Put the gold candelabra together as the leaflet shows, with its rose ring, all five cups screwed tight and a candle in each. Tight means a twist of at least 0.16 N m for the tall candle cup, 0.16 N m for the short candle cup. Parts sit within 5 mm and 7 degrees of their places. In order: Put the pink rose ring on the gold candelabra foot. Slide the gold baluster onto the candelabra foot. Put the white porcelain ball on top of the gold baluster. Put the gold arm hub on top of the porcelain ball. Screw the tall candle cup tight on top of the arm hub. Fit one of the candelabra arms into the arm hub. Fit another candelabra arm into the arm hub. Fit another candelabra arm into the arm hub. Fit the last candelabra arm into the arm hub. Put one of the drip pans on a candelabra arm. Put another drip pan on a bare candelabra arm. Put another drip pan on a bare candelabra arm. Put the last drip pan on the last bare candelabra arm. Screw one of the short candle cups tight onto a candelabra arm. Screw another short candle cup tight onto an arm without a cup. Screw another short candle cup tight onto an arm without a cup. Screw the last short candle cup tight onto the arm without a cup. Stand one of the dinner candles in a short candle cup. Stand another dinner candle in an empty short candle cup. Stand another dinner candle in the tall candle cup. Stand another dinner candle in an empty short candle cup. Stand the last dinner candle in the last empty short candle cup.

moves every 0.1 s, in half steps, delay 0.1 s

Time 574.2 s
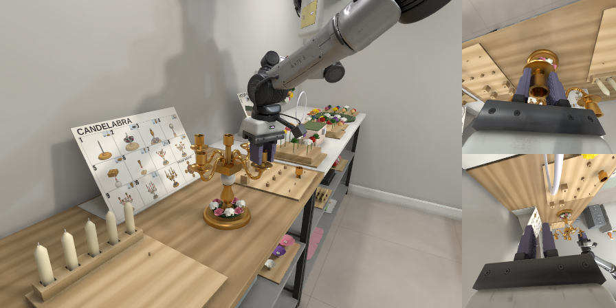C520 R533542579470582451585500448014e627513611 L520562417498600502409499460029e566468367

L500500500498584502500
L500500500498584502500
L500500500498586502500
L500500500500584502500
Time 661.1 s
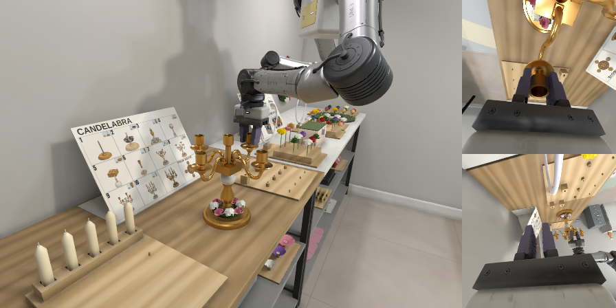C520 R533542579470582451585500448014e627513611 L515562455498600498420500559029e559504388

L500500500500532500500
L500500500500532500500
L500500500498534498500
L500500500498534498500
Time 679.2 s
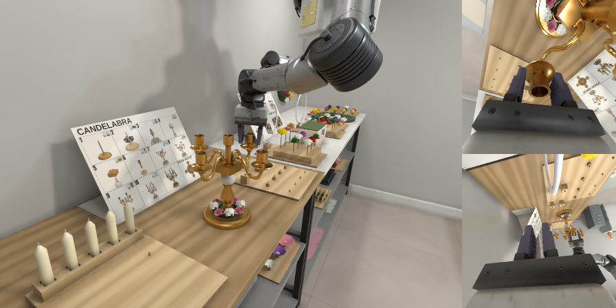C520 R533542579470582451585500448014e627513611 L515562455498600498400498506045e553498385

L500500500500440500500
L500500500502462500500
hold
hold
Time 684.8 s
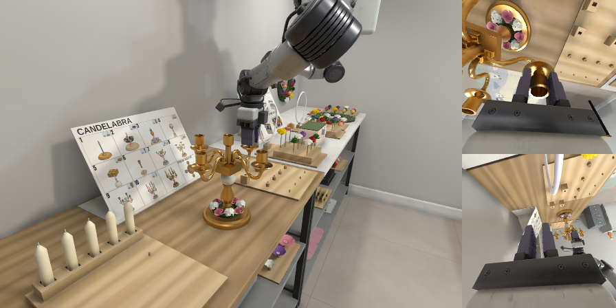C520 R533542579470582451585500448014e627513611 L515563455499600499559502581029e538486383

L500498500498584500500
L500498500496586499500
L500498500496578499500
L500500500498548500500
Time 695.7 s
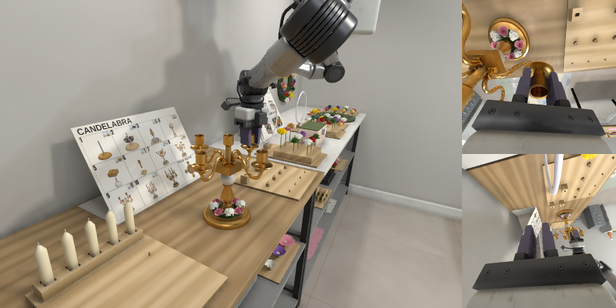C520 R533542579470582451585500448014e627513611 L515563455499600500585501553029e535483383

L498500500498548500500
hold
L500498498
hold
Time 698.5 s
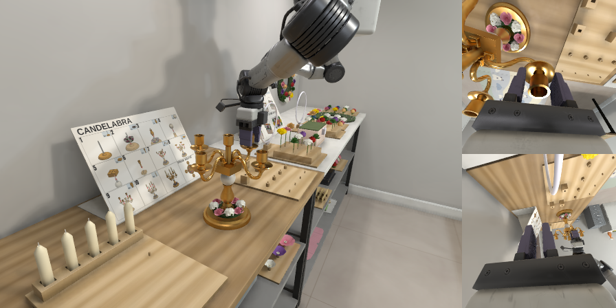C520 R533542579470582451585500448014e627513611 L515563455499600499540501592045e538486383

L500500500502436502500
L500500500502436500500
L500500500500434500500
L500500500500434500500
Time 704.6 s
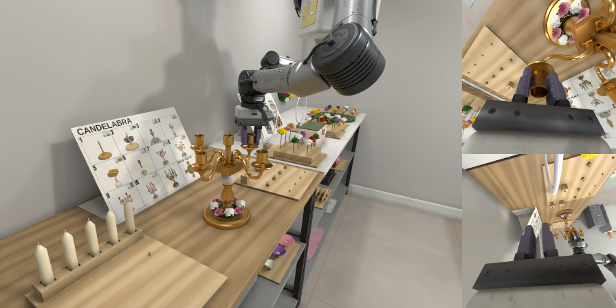C520 R533542579470582451585500448014e627513611 L515563455498600498400498496029e552498385

L498500500498584498500
L498500500498584500500
L500500500498584500500
L500500500498584500500
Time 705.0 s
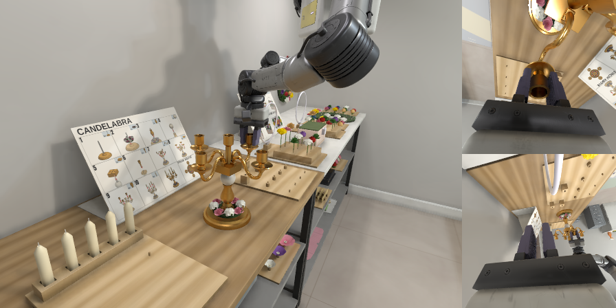C520 R533542579470582451585500448014e627513611 L515563455498600498415499553029e548494384

L500500500498584498500
L500500502498584498500
L500500502498584498500
L500500500498586498500
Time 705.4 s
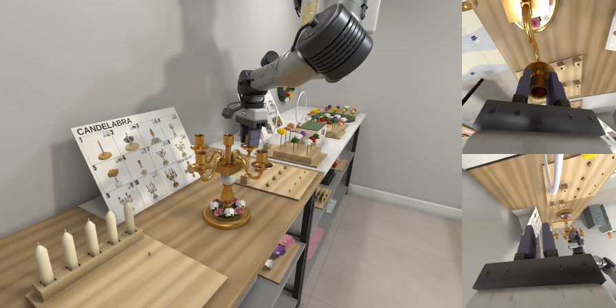C520 R533542578470582451585500448014e627513611 L515563455498600498460501591029e544491384

L500500500498586498500
L500500500500584498500
L500500500498584500500
L500500500498584500500
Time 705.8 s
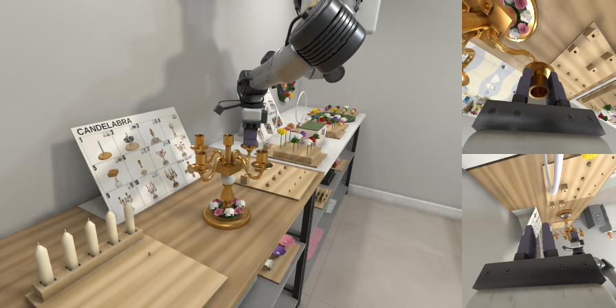C520 R533542579470582451585500448014e627513611 L515563455498600499518501598029e540488383

L500500502498584498500
L500500500498584498500
L500500500498584500500
L500500500498584500500
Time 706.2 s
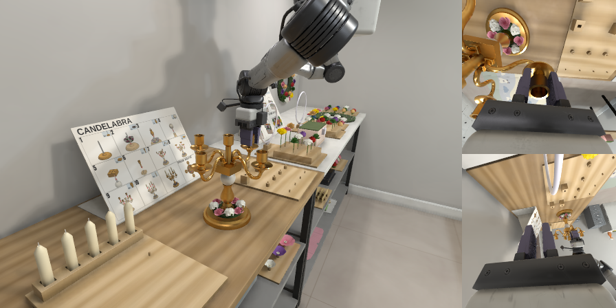C520 R533542579470582451585500448014e627513611 L515563456499600500570501571029e536485384

L500498500498584500500
L500498500498578500500
L500498500498548500500
hold
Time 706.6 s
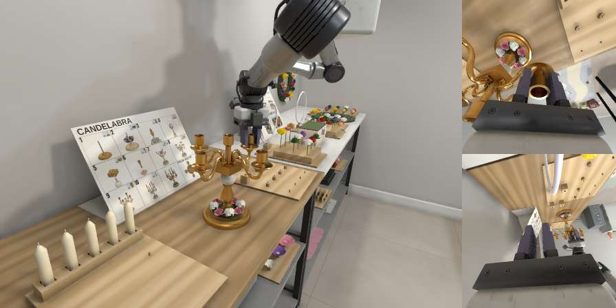C520 R533542579470582451585500448014e627513611 L515563456500600500596500528029e533482384

L500500500498502502500
hold
hold
L500500500500500500516
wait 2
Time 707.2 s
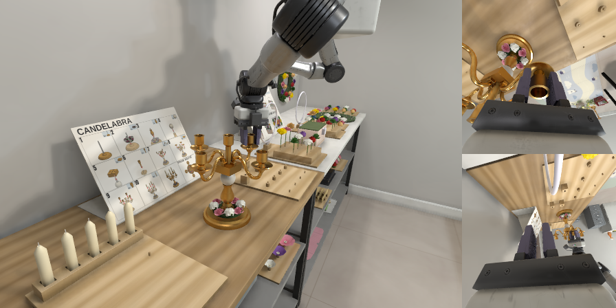C520 R533542579470582451585500448014e627513611 L515563456500600499596501527029e533482384

hold
hold
hold
hold
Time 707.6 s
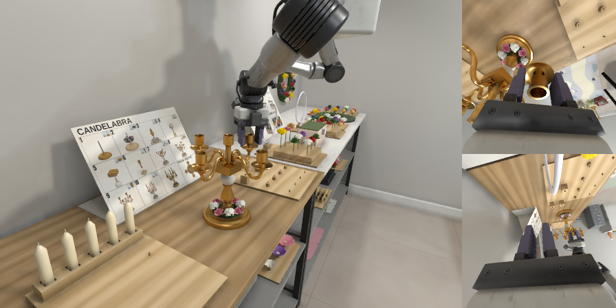C520 R533542579470582451585500448014e627513611 L515563456499600499596501527045e533482384

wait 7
L500500500500494500500
L500500500500472500500
L500500500500448500500
L500500498502436502500
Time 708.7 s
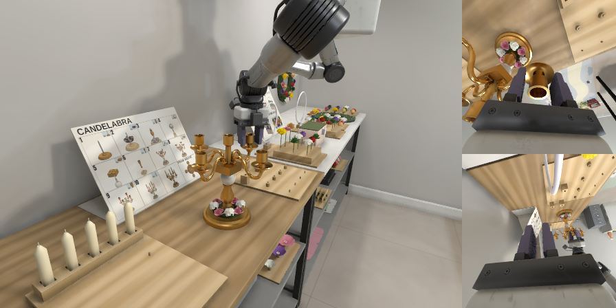C520 R533542579470582451585500448014e627513611 L515563456500600499590501544045e534483384

L500500498502434502500
L500500498502434502500
L500500500500436500500
L500500500500436500500
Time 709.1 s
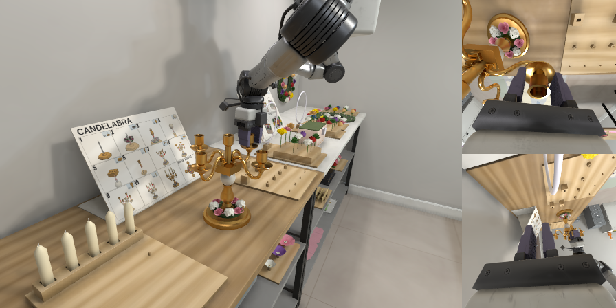C520 R533542579470582451585500448014e627513611 L515563455499600499560501580045e537485383

L500500502500434502500
L500500500502434502500
L500500500502436502500
L500500500500436502500
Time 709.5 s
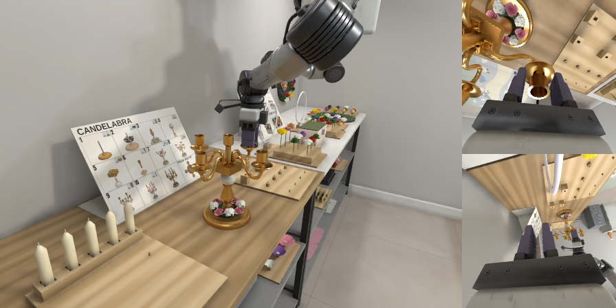C520 R533542579470582451585500448014e627513611 L515563455498600499518501598045e540488383

L500500502500434500500
L500500502502434500500
L500500498502434502500
L502500498500436502500
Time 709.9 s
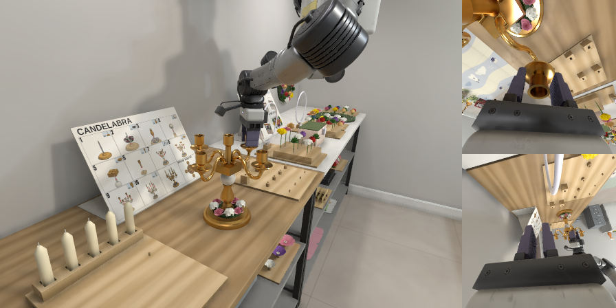C520 R533542579470582451585500448014e627513611 L515563455498600499471500596045e543490384

L500500498500436502500
L500500500502434500500
L500500500502434500500
L500500500500434502500
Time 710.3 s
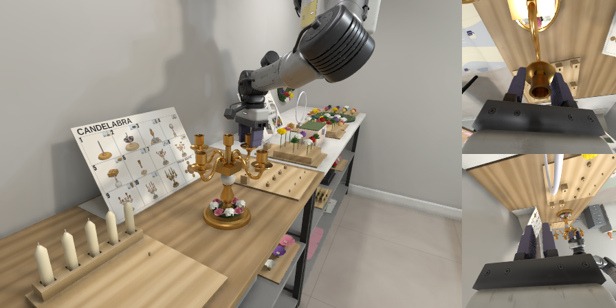C520 R533542579470582451585500448014e627513611 L515563455498600499432499573045e547493384

L500500502500436502500
L500500502502436502500
L498500500502434502500
L500500500500434500500
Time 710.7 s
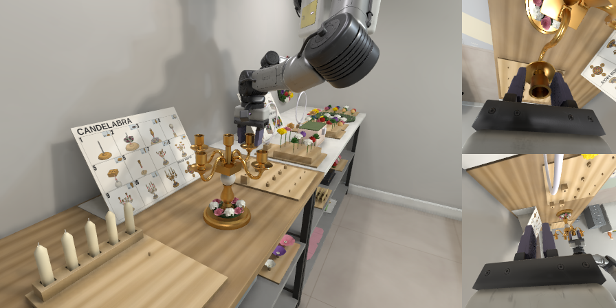C520 R533542579470582451585500448014e627513611 L515563455497600498406498534045e550496385

L500500500500436500500
L500500500502436502500
L500502498502434502500
L500500500500440500500
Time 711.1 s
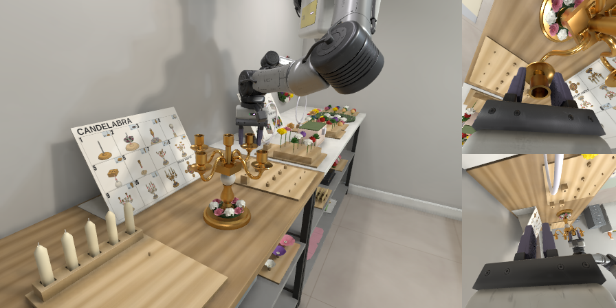C520 R533542579470582451585500448014e627513611 L515563455498600498401497489045e553499386

L500500500500462500500
hold
hold
L500500500
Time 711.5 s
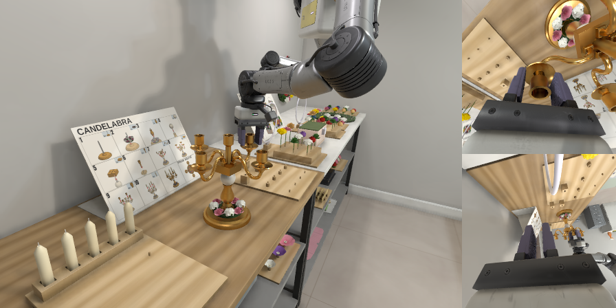C520 R533542579470582451585500448014e627513611 L515563455498600497404497472045e555500386

L500500502
hold
hold
L500500500500500500496
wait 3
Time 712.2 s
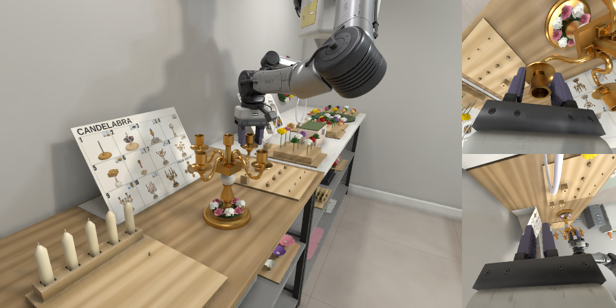C520 R533542579470582451585500448014e627513611 L515563455498600497404497472042e555500386

L500500500500500500496
hold
L500500500500500500496
hold
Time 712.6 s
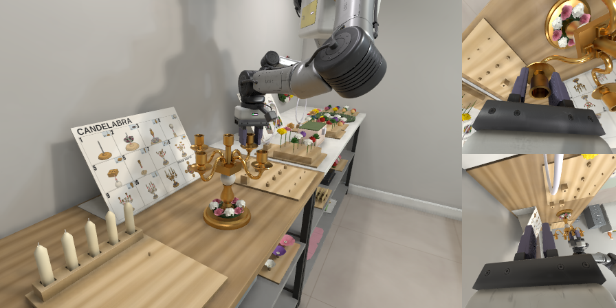C520 R533542579470582451585500448014e627513611 L515563455498600497404497472033e555500386

L500500500500500500496
hold
L500500500500500500496
hold
L500500500500500500496
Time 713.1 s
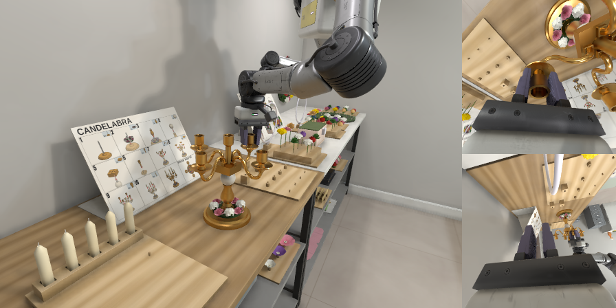C520 R533542579470582451585500448014e627513611 L515563455498600498404498472029e555500386

L500500500500500500505
hold
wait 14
L500500500500508500500
L500500500500536500500
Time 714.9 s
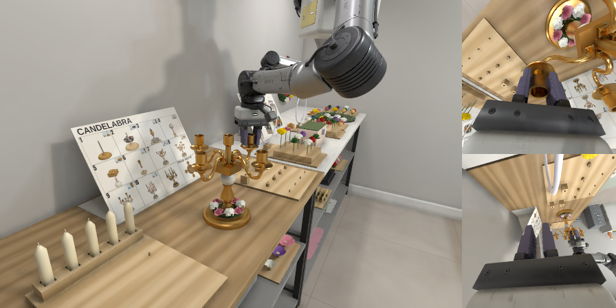C520 R533542579470582451585500448014e627513611 L515563455498600498403498474029e554500386

L500500500498566500500
L500500500498582500500
L500500500498584498500
L500500500498584498500
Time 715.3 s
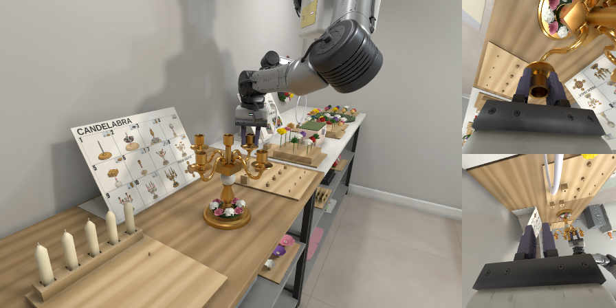C520 R533542579470582451585500448014e627513611 L515563455498600498403499525029e551496385

L500500500498584500500
L500500500498586500500
L500500500500586498500
L498500500498584498500
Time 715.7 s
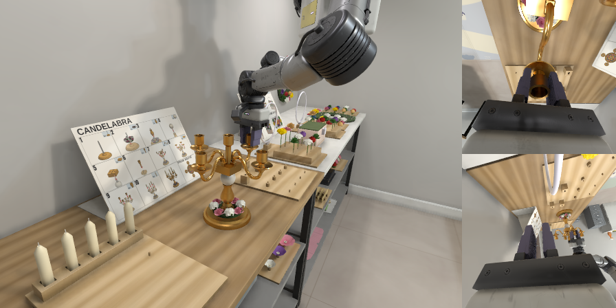C520 R533542579470582451585500448014e627513611 L515563455498600498435500576029e546493384

L500500500498584498500
L500500500498584498500
L500500500498584498500
L500500500498584500500
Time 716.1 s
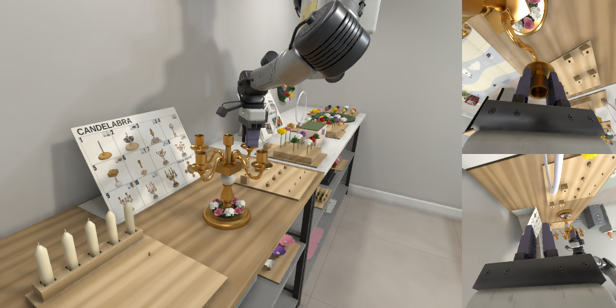C520 R533542579470582451585500448014e627513611 L515563455498600499488501599029e542490384

L500500500498584500500
L500500500498584498500
L500500500498584498500
L500500500498584498500
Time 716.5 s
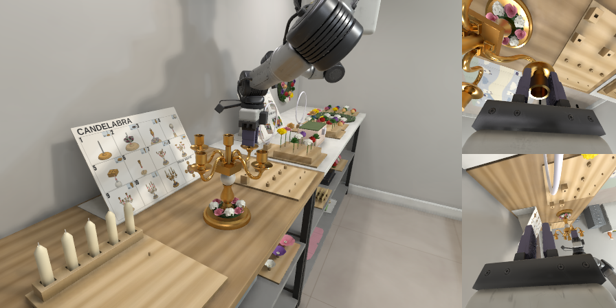C520 R533542579470582451585500448014e627513611 L515563455499600499546501589029e539487383

L500500500498586500500
L500498500498586500500
L500498500498584500500
L498498500498576500500
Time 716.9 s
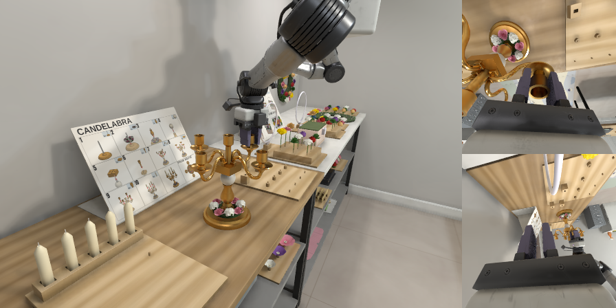C520 R533542579470582451585500448014e627513611 L515563455499600500588501547029e535483384

L498500500498548500500
hold
hold
L500500498498500502516e488490502
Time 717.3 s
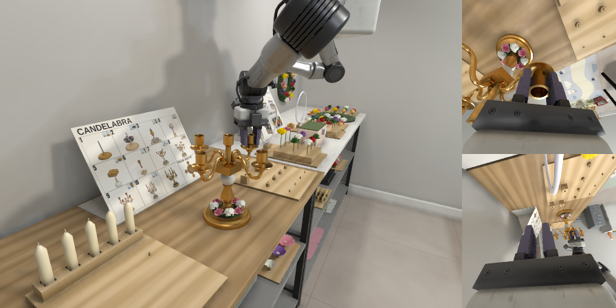C520 R533542579470582451585500448014e627513611 L515563456500600499596501528029e533482384

hold
hold
L500500500500500500500
hold
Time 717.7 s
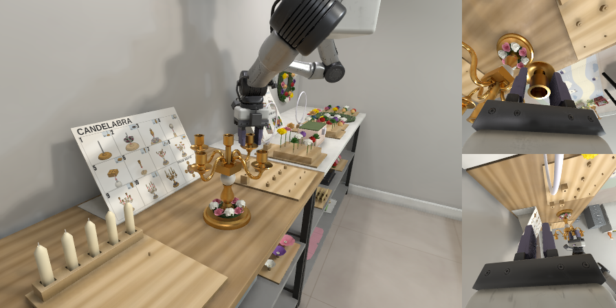C520 R533542579470582451585500448014e627513611 L515563455499600499596501528045e532481384

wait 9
L500500500500500500496
hold
hold
hold
L500500500500500500496
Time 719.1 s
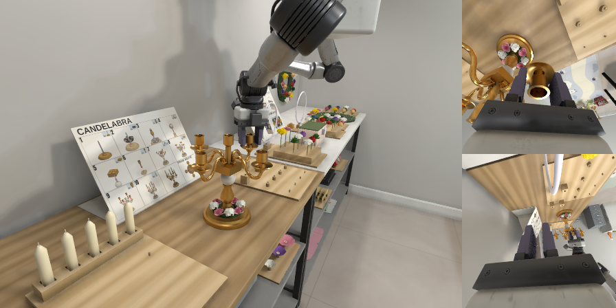C520 R533542579470582451585500448014e627513611 L515563455499600499596501527041e532481384

hold
L500500500500500500496
hold
L500500500500500500496
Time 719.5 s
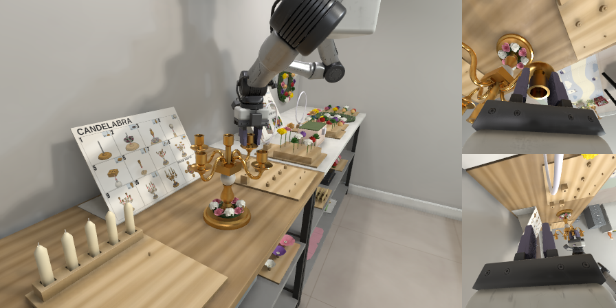C520 R533542579470582451585500448014e627513611 L515563455499600499596501527033e532481384

hold
L500498500500500500496
hold
L500500500500500500496
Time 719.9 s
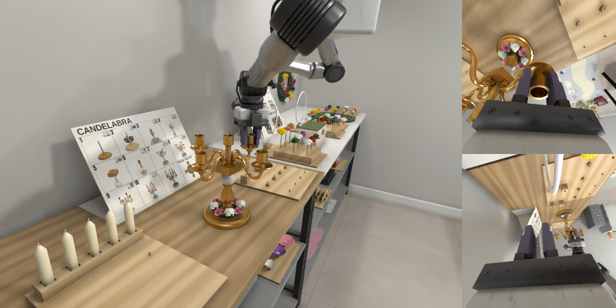C520 R533542579470582451585500448014e627513611 L515563455499600499596501528029e532481384

hold
hold
L500500500500500500505
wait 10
L500500500500500500516
hold
hold
hold
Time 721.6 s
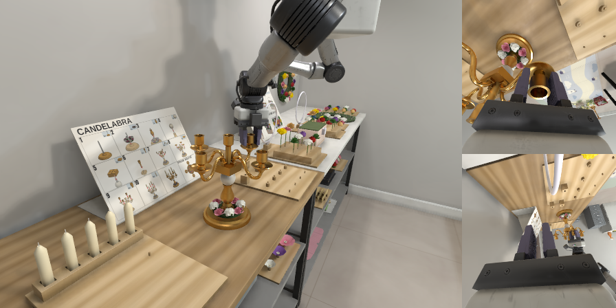C520 R533542579470582451585500448014e627513611 L515563455499600499596501528041e532481384

hold
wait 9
L500500500500494500500
L500500500500472500500
L500500500500448500500
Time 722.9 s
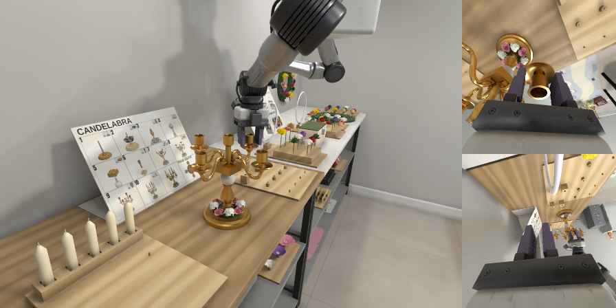C520 R533542579470582451585500448014e627513611 L515563455499600499595501531045e532481384

L500500500500436500500
L500500500500434502500
L500500500502436502500
L500500500502434502500
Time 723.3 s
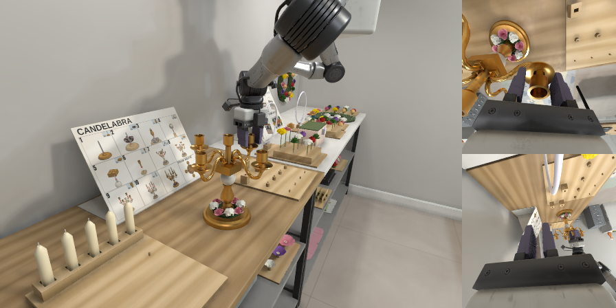C520 R533542579470582451585500448014e627513611 L515563455499600499573501569045e535484384

L500500498500434500500
L500500500500434500500
L500500500500436502500
L500500500500436502500
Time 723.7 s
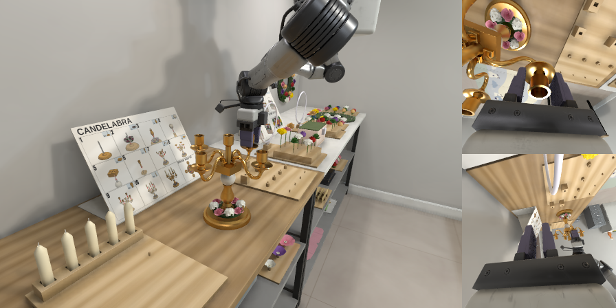C520 R533542579470582451585500448014e627513611 L515563455499600499534501594045e538486384

L500500500502434502500
L500500500502434500500
L500500500500436500500
L500500500500436500500
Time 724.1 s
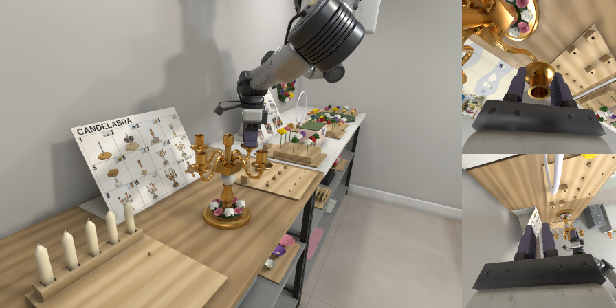C520 R533542579470582451585500448014e627513611 L515563455499600499488501599045e541488383

L500500500500434502500
L498500500500434502500
L500500500502434500500
L500500500502436500500
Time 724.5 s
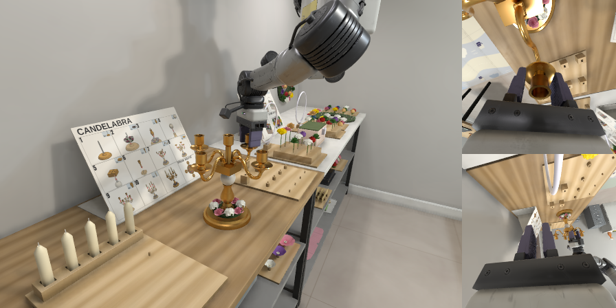C520 R533542579470582451585500448014e627513611 L515563455499600499445500584045e544491384

L500500500500436500500
L500500502500436502500
L498500502500434502500
L500500500502434502500
